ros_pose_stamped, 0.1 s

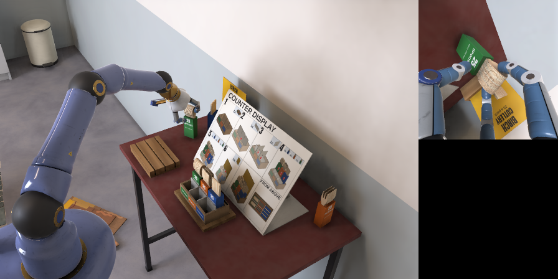R 756 273 929, 59 16 -79, 77 20 61, 48, tips 0 -39 146, 26 11 150, -27 12 149. Base. Camera -109 -731 1812, 55 57 -61, 72 -69 1
pose: {position: {x: 0.7556, y: 0.2728, z: 0.9294}, orientation: {x: 0.577, y: 0.751, z: 0.255, w: 0.196}}
gripper: {position: 0.0480}
thumb: {thumb_x: 0.0000, thumb_y: -0.0387, thumb_z: 0.1465}
index: {index_x: 0.0258, index_y: 0.0111, index_z: 0.1498}
middle: {middle_x: -0.0268, middle_y: 0.0117, middle_z: 0.1494}
base: {forward: 0.0000, left: 0.0000, turn_left: 0.000}

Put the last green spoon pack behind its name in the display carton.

pose: {position: {x: 0.7557, y: 0.2729, z: 0.9492}, orientation: {x: 0.577, y: 0.751, z: 0.255, w: 0.196}}
gripper: {position: 0.0334}
index: {index_x: 0.0142, index_y: 0.0090, index_z: 0.1469}
middle: {middle_x: -0.0153, middle_y: 0.0092, middle_z: 0.1466}
base: {forward: 0.0000, left: -0.0001, turn_left: 0.000}
